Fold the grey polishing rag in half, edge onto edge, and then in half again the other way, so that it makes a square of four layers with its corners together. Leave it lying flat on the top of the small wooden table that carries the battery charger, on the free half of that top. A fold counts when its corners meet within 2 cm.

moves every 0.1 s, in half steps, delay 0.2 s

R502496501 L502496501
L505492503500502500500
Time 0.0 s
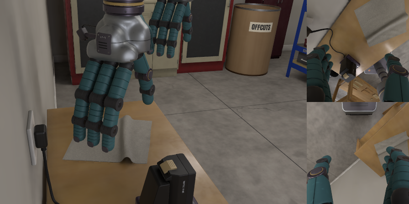C526 R520568517499600500453499412201t500381732i537616735m500616735r463616735e618426533 L485585409500600500547499588202t500620732i537383734m500383734r463383734e560419384

L510486506500504500500
L516474514500508500500
L523460523500514500500
L526454526500516500500
L526452526500516500500
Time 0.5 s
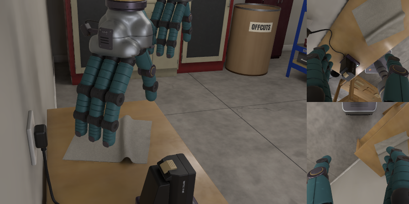C526 R520568517500600500453500412201t500381732i537616735m500616735r463616735e618426533 L487582411500600501551499586202t500620732i537383734m500383734r463383734e561418384

L523462523499514498500
L515472517499510498500
L508484508499506498500
hold
hold
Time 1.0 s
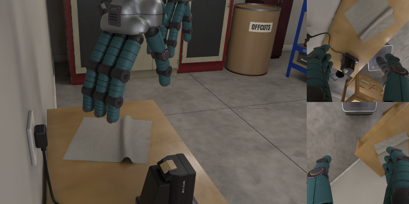C526 R520568518500600500453500412201t500381732i537616735m500616735r463616735e618426533 L492573417500600500561500579202t500620732i537383734m500383734r463383734e568412383

hold
hold
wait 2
L505494503
L507492502
hold
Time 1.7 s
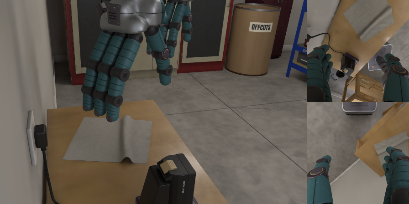C526 R520568518499600500453500412201t500381732i537616735m500616735r463616735e618426533 L492573417501600500561499579202t500620732i537383734m500383734r463383734e568412383

hold
hold
Li500499500r500499500
Li500488495r500488495
Li500477489r500477489
Li500469483r500469483
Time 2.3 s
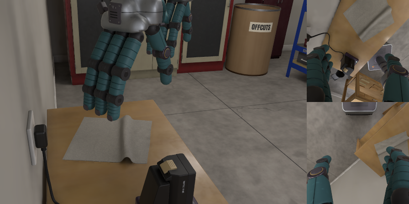C526 R520568518499600500453500412201t500381732i537616735m500616735r463616735e618426533 L492572417501600500561499579202t500620732i537382734m500383734r463382734e569412383

Li500469481r500469481
Li500476483r500476483
Li500486489r500486489
hold
hold
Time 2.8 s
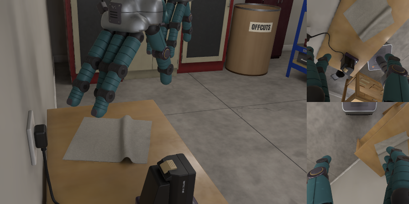C526 R520568518499600500453500412201t500381732i537616735m500616735r463616735e618426533 L492572417501600500561499579202t500620732i537340710m500383734r463340710e569412383

Ri500502499r500502499
Ri500513495r500513495
Ri500523489r500523489
Ri500531484r500531484
Ri500530481r500530481
Ri500524482r500524482
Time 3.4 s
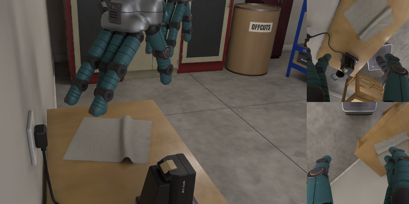C526 R520568518499600500453500412201t500381732i537629730m500616735r463629730e618426533 L492572417501600500561499579202t500619732i537336707m500383734r463336707e569412383

hold
Ri500507494r500507494
hold
Rt500505500m500496500 Lt500496500m500505500
R504498499500504500500t500510500m500490500 L502496501500504500500t500490500m500510500
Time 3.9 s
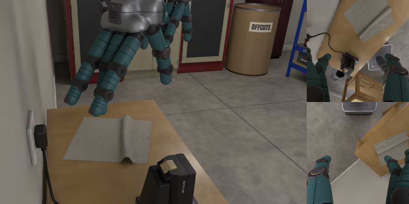C526 R520568518499600500453500412201t500381732i537664706m500616735r463664706e618426533 L492572417501600500561499579202t500619732i537336707m500383734r463336707e569412383

R503498497500510500500t500511500m500489500 L502496501500508500500t500489500m500512500
R501496496500516500500t500510499m500489499 L502496501500514500500t500490500m500511500
R500496494500522500500t500508499m500489499 L502496501500522500500t500492500m500511500
R499496490500530500500t500506500m500489500 L501496504500528500500t500494500m500511500
R499496488500536500500t500506500m500488500 L501496504501532502500t500494499m500511499
R496496485500538500500t500507500m500487500 L500496506501534502500t500493499m500511500
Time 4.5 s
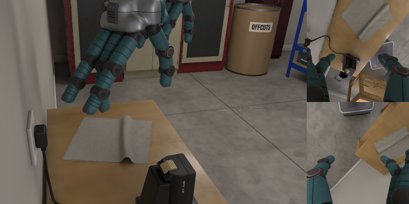C526 R520568517500600500443500418175t500395732i537664706m500599734r463664706e617426531 L492572417501600500570499572176t500605733i537336707m500401735r463336707e568412382

R495496483500536500500t500508500m500488500 L500496506500536500500t500492499m500512500
R495496481500536500500t500508500m500488500 L499496504500536500500t500492500m500513500
R492496479500536500500t500509500m500487500 L498496507502534501500t500491500m500512500
R493496475498536501500t500509499m500488500 L498496507502534501500t500491500m500512500
R492496473498536501500t500510499m500488500 L497496505502534499500t500491500m500512500
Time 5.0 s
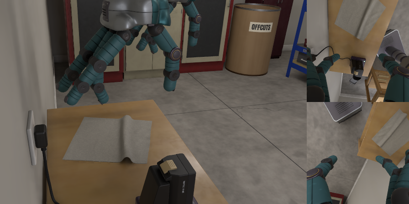C526 R518568512500600500416500446143t500407732i537664706m500578734r463664706e614424524 L491572418500600501591499542144t500593732i537336707m500421734r463336707e567413379

R490498472498536499500t500510500m500488500 L496498507502534499500t500490500m500512500
R489500468498536499500t500510500m500488500 L493500506502534501500t500490500m500512500
R488504464498536499500t500511500m500488500 L491502507502534501500t500489500m500512500
R488506464498538501500t500511500m500488500 L491504507502534499500t500489500m500512500
R487510460496538501500t500510500m500488500 L490506509504534499500t500490500m500512500
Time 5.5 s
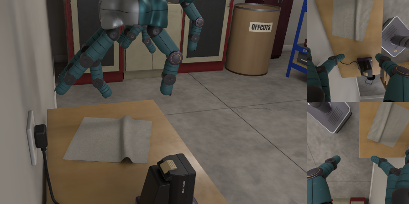C526 R515568504501600498403500475113t500419732i537664706m500561734r463664706e611425519 L489572420500600503599499513115t500581732i537336707m500438734r463336707e566415377

R487516460496536501500t500511500m500488500 L488510510504534501500t500490500m500512500
R485520461496536501500t500512500m500488500 L486514508504534501500t500488500m500512500
R487524460494536502500t500512500m500488500 L487518506504534499500t500488500m500512500
R487528460494536502500t500512500m500495500 L485520506504534499500t500488500m500505500
R487530460495536504500t500512500m500495500 L483522507504534499500t500488500m500505500
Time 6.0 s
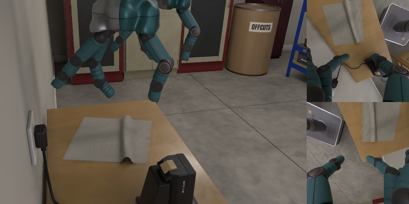C526 R510572494500600495401501512079t500435732i537664706m500543734r463664706e605427511 L485576422502600505598499479081t500566732i537336707m500457735r463336707e560420375

R486534458497536503500t500512500 L486526508504534499500t500488500m500504500
R486538458497538503500t500512500 L483530507504534499500t500488500
R486542458495538504500t500512500 L481532507504534501500t500488500e460548492
R487544460495536505500t500501500m500498500 L483534507502534499500t500493500e461550494
R490546463497536505500t500505498i500496504m500489497r500496504 L483532505502534499500t500497499i500502502m500507498r500502502
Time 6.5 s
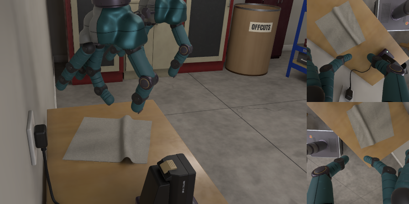C526 R506582482498600492411502546053t500453732i537664706m500534734r463664706e598431503 L480583423507599507585498447054t500548732i537336707m500466734r463336707e552429374

R492544463497536505500t500504500i500500501m500500501r500500501 L483532507502534499500t500499500i500500499m500500501r500500499
R490544465497536505500m500503501 L483532505502534501500t500499500m500499500
R491542467497538505500t500503501 L485534506502534501500t500494499i500503502m500505499r500503502
R492542471499538504500t500503500 L485532504502534499500t500499500i500498499m500498500r500498499
R492540473499538504500t500502500 L485530504500534500500m500499500
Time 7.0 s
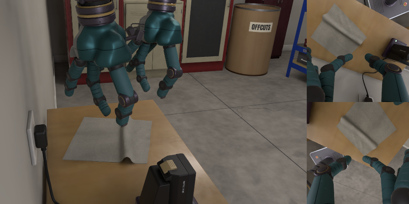C526 R501595472493599491433502574042t500461731i537664707m500531735r463664707e592436493 L475593425512599507562498422045t500541732i537337707m500468735r463337707e543441373

R493538475499536504500 L487528504501534502500t500498501m500496501
R494532479499536504500 L489524505501534502500
R497526480501538504500 L491520505501534502500t500497500
R497524482501538504500 L490516503499534502500
R498520484501536504500 L494516502499534502500
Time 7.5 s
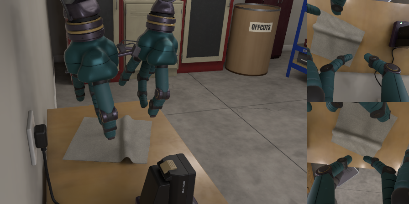C526 R498607465488599493464503593042t500463732i537664707m500534735r463664707e588441480 L471602426515599504533498406042t500538732i537335706m500467734r463335706e536452374

R499516488501532502500 L493512504499532502500
R499510490502526501500 L497508503499526502500
R500508492502520501500 L499504502499520502500
R500504494501514502500 L501500502501512502500
R502500499501508502500 L501500502501506502500
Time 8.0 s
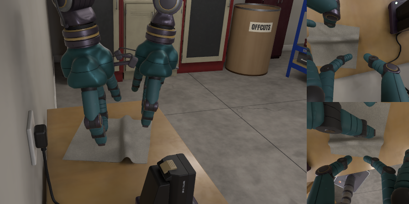C526 R497613461486599497497503600042t500463732i537664707m500534735r463664707e586444468 L468606426516599499503498400041t500537732i537335706m500467735r463335706e533458377

R502498501
hold
L504496499500500500500
hold
hold
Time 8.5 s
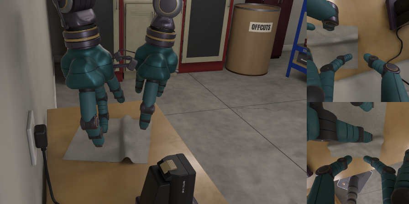C526 R496614460485599499504502600042t500463732i537664707m500534735r463664707e586445464 L467607426515599498496498400041t500537732i537335706m500467735r463335706e532459377

hold
hold
R504494501
R507492502
hold
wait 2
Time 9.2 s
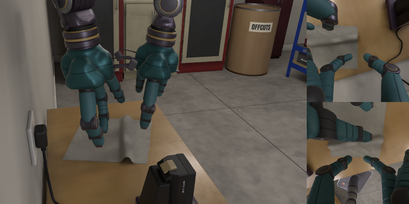C526 R497613461485599499504502600042t500463732i537664707m500534735r463664707e586445464 L467607426515599498496498400041t500537732i537335706m500467735r463335706e532459377

R502516499 L502508501
R502536499 L501522502
R501546498 L498528501
R499538496 L494524500
R501528498 L496516501
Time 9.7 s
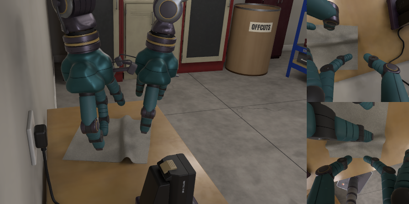C526 R497619460486599499504502600042t500463732i537664707m500534735r463664707e584448464 L467611426515599498496498400041t500537732i537335706m500467735r463335706e532461377

R502522499 L501514502
R504518501 L502510501
R504514499 L502506501
R502506499 L502504501
R502502499
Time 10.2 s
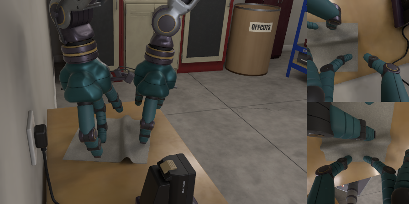C526 R497627460486599499504502600042t500463732i537664707m500533734r463664707e581454463 L466616426515599498496498400041t500537732i537335706m500467735r463335706e530466378

hold
R502502499
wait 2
R506502500
R510502499m500501501
R516504500 L503496503
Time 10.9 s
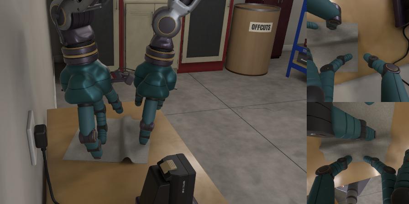C526 R497627460486599499504501600041t500463732i537664707m500533734r463664707e581455463 L466617426515599498496498400041t500537732i537335706m500467735r463335706e530466378

R525504499 L501496510
R533504499 L494496524
R535504500m500502501 L487496543
R535504500 L479496566
R534504501t500501501m500503501 L474496584
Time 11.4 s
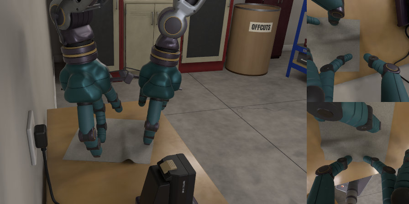C526 R500627459484599499504502600041t500463732i537664707m500533734r463664707e582452463 L465617429515599498496499400041t500537732i537335706m500467735r463335706e529467380

R534506501 L469498596e482558576
R531506500 L468496600e485562581
R525506499m500503501 L473498589e488560576
R518506499t500499500 L478498570499500504500e495546564
R515506500 L486496546e495534543
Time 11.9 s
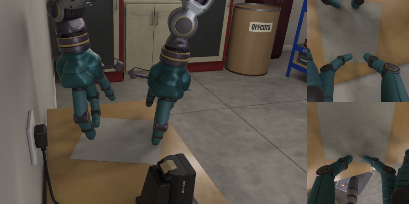C526 R507627459484599499504502600040t500465732i537664707m500533734r463664707e584449463 L457617453516599498496499400041t500537732i537335706m500467735r463335706e525478396

Rt500498500m500503501 L492496525
L497496511
Rm500504502
Rt500498500
hold
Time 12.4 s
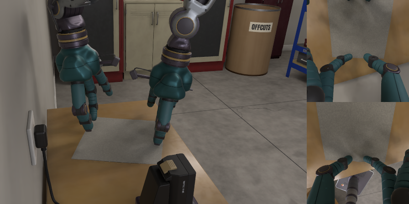C526 R508627459485599499504502600040t500464732i537664707m500533734r463664707e584448462 L453617462515599497496498400042t500537732i537335706m500467735r463335706e525485406

hold
L504496501
L502504501
Rm500505502 L501518502500502500500
Rt500499501 L499528502500504500500
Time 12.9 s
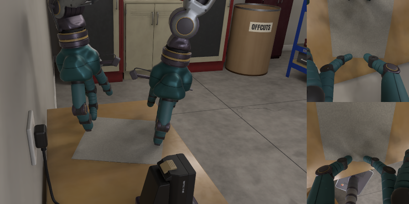C526 R508627459485599499504501600041t500463732i537664707m500533734r463664707e584448462 L453617462515599498497498400042t500537732i537335706m500467735r463335706e525484406

L497528505498504501500
L496522507499504502500
L498518507501504502500
L501514502
L502512501
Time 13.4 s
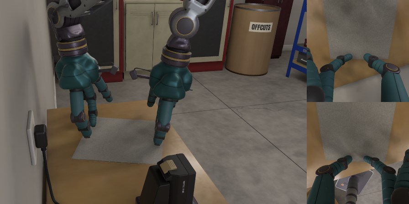C526 R508627459485599499503502600041t500464732i537664707m500534734r463664707e584448462 L452624463515599497493498400042t500537732i537335706m500467735r463335706e524491409

Rm500505502 L502506501
L502504499
Lm500498501
hold
Lm500497501
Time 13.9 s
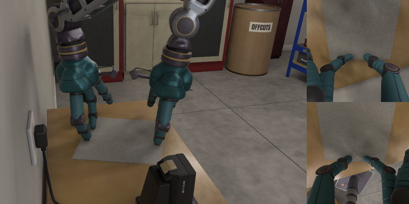C526 R508627459485599499503502600042t500463732i537664707m500534735r463664707e584448462 L452626463515599497492499400040t500536732i537335706m500468734r463335706e524493410

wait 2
R507508502t500505500m500496501 L502506499t500495500m500503501
R507510502m500495500
Rt500506500m500495500 L504508499m500504501
Rt500506500m500494500 Lt500495500m500504500
Rt500506500 L503508497t500495500m500504500
Rt500506500m500495500 Lt500495500m500504500
